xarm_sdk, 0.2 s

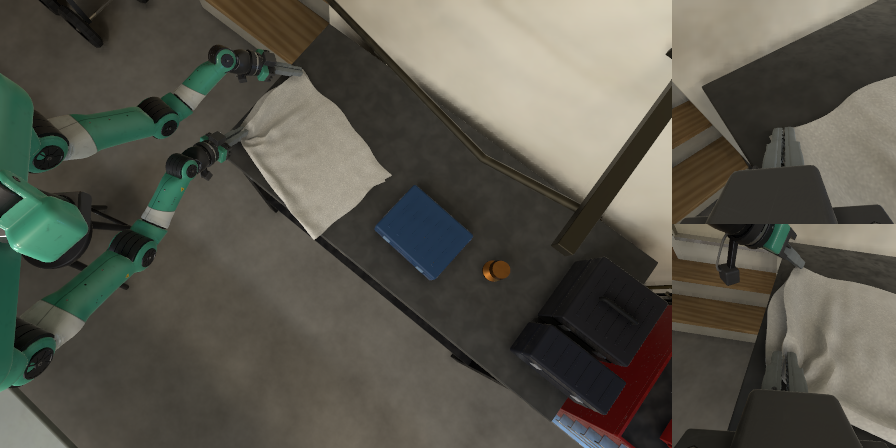R 331 363 33, 51 63 -59, 78 -63 0, 5. L 506 552 30, 79 15 -59, 19 -98 0, 2. Base. Camera 587 -144 1139, 0 19 -98, 100 -6 -1
right.set_servo_cartesian([331.0, 363.1, 33.2, 179.6, -53.8, 51.6])
right.set_gripper_position(53)
left.set_servo_cartesian([506.0, 551.9, 29.7, 179.9, -53.6, 11.2])
left.set_gripper_position(18)
base.move(0.0, 0.0, 0.0)

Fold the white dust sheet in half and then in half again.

right.set_servo_cartesian([321.4, 352.6, 32.1, 180.4, -53.6, 51.4])
right.set_gripper_position(68)
left.set_servo_cartesian([506.1, 551.9, 29.8, 180.0, -53.7, 11.2])
left.set_gripper_position(0)
base.move(0.1, -0.1, 0.0)
